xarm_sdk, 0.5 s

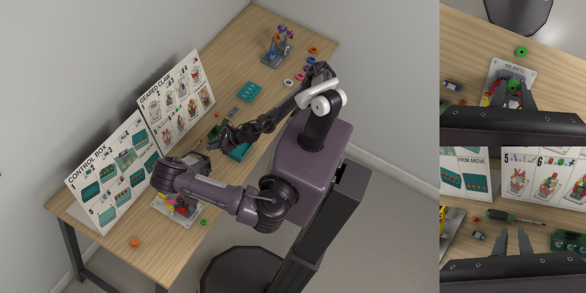R 434 -215 117, 69 17 -71, 23 -97 -1, 19. L 364 57 82, 0 1 -100, -19 98 0, 25. Base. Camera 35 914 1674, 18 -58 -79, -88 -45 13
right.set_servo_cartesian([434.3, -215.3, 117.4, -179.4, -45.1, 13.1])
right.set_gripper_position(143)
left.set_servo_cartesian([364.1, 56.6, 82.5, 179.7, 0.1, -169.2])
left.set_gripper_position(194)
base.move(0.0, 0.0, 0.0)

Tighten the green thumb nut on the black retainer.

right.set_servo_cartesian([434.1, -215.2, 117.3, -179.4, -45.1, 13.1])
left.set_servo_cartesian([363.4, 56.8, 82.4, 179.8, 0.0, -171.4])
left.set_gripper_position(160)
base.move(0.1, 0.0, 0.0)
